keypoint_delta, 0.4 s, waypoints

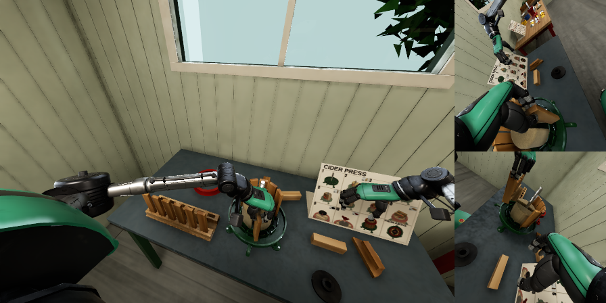R 466 498 324, 0 100 0, -86 0 51, 65, tips 15 6 124, 21 87 126, 4 87 126, -13 87 122, -27 89 109. L 109 484 291, 3 100 8, -100 3 -2, 9, tips 15 -31 124, 24 -55 125, 6 -55 125, -10 -43 56, -22 -42 51. Base. Camera 770, 0 58 81, 100 0 0

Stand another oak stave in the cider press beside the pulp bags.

R500500500496501502504501498t500500500m500500500r500501500l500500500 L595499514512500508494501498t501480493i498510496m499510495r500500500l500500500
